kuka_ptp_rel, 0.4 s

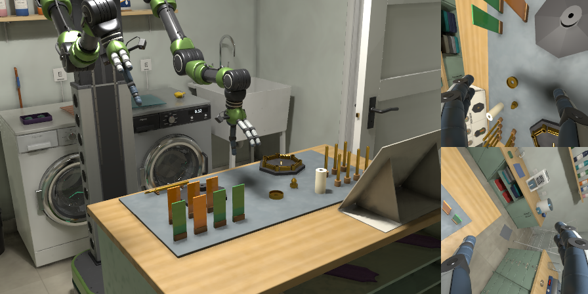R joints 2 50 74 15 -107 23, 847 -223 1327, 80 -4 -59, 53 -41 74, 126, tips 0 -75 146, 12 74 147, -12 74 147. L joints 0 37 57 0 -105 0, 729 222 1034, 48 0 -88, -88 0 -48, 126, tips 0 75 145, 12 -74 147, -12 -74 147. Torso joints 821. Base. Camera 2022 -681 1573, -80 50 -32, 53 85 -2

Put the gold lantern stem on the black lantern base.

R: PTP_REL {A1 -0.09, A2 0.18, A3 -0.47, A4 -0.08, A5 0.23, A6 -0.01}
L: PTP_REL {A1 -2.97, A2 -4.25, A3 4.70, A4 -7.96, A5 1.22, A6 -18.06}
L: GRIP(103.1)
L: SET_thumb({thumb_x 0.0, thumb_y -15.8, thumb_z 0.5})
L: SET_index({index_x 0.0, index_y 16.1, index_z 0.5})
L: SET_middle({middle_x 0.0, middle_y 16.1, middle_z 0.5})
